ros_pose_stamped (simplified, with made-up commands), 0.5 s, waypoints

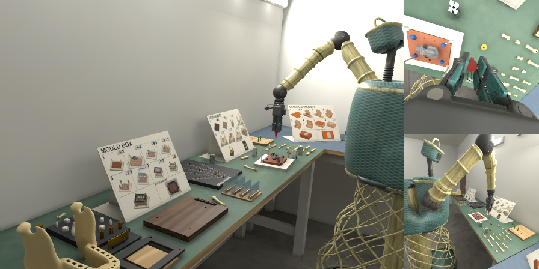R 655 -113 1046, 0 -1 -100, 17 -98 1, 20. Base. Camera -273 1917 1487, 58 -78 -22, -79 -61 4
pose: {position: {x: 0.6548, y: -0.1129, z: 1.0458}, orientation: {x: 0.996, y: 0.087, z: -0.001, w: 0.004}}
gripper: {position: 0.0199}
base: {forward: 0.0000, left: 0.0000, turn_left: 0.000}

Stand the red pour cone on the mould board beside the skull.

pose: {position: {x: 0.5761, y: -0.0179, z: 1.0445}, orientation: {x: 0.996, y: 0.095, z: 0.000, w: 0.003}}
gripper: {position: 0.0004}
